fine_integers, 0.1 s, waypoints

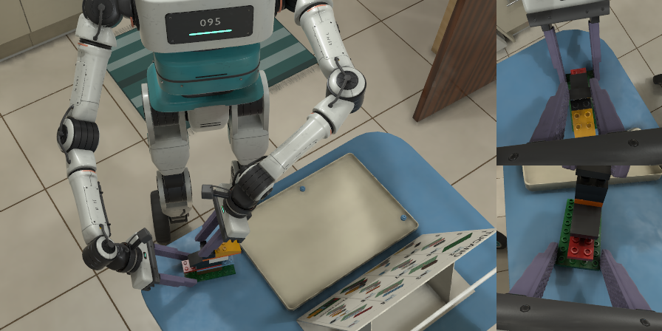R 549 -124 17, -5 73 -68, 100 7 0, 62. L 544 -81 127, 3 -47 -88, -100 -7 0, 31. Base. Camera 1241 -133 1462, -56 12 -82, 18 98 3
54855,-12404,1695,-16694,-17837,-7283,6234,54387,-8129,12724,20181,-18913,5079,3079,0,0,0

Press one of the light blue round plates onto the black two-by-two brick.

54781,-12415,1398,-16698,-17829,-7262,5247,54594,-8299,12133,20203,-18866,5105,0,46,-10,-4
